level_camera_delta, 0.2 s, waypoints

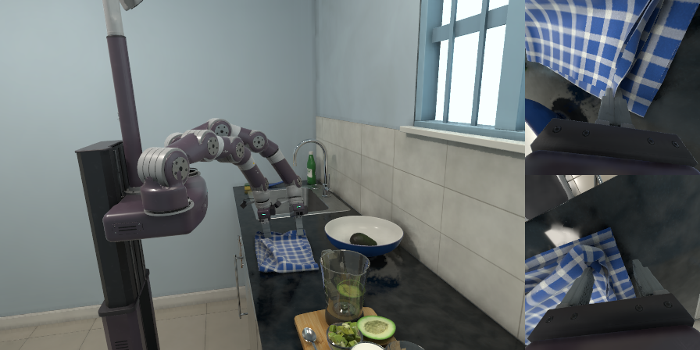R -7 570 1322, 12 98 16, 7 -17 98, 70. L 129 585 1307, 6 90 -43, -13 44 89, 4. Camera 1513, -1 24 97, 100 6 0

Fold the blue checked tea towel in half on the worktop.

R496496495499494500500 L500500500500500500496
